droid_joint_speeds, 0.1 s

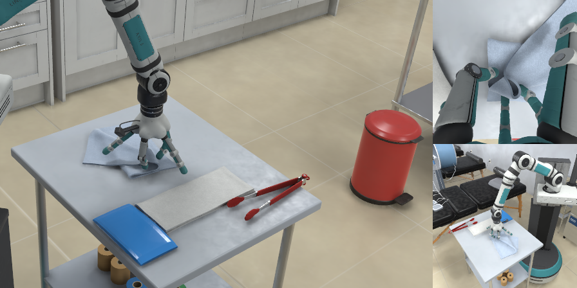R joints 56 53 104 0 23 -43, 344 -415 28, 0 0 -100, 98 -21 0, 47, tips 0 -31 147, 113 -37 129, 18 25 146, -19 26 147, -112 -36 130. Torso joints 788. Camera -1278 -594 1179, 83 0 -55, 6 -99 9

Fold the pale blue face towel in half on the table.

[0.00, -0.07, 0.01, 0.00, 0.06, 0.00, 0.70, 0.000, 0.000, 0.000, 0.000, 0.000, 0.000, 0.000, 0.000, 0.000, 0.000, 0.000, 0.000, 0.000, 0.000, 0.000, 0.001]
